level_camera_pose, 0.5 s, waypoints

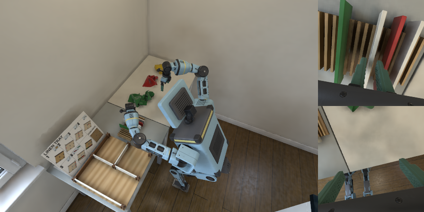R 97 1071 1134, 0 100 0, 45 0 89, 110. L -200 1319 907, 0 100 0, 42 0 91, 19. Base. Camera 2191, 3 77 64, 100 -4 0
R524768533500600500545500589110 L450830477500600500542500591019 B500500500

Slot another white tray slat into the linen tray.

L450838477500600500542500591019
